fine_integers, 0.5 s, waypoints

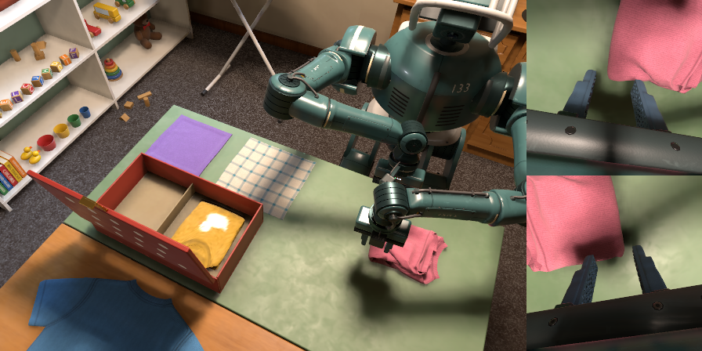R 348 -5 76, 26 4 -97, -1 -100 -5, 44. L 467 -9 76, -10 5 -99, 2 100 5, 44. Base. Camera 993 -67 946, -56 -25 -79, -40 92 -1
34826,-465,7627,-30694,320,-4011,4388,46711,-931,7587,-201,-30382,-703,4377,0,0,0

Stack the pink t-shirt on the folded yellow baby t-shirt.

34872,-993,3698,-30587,347,-3934,4388,46620,-1252,3705,-187,-30340,-891,4377,-1,22,0
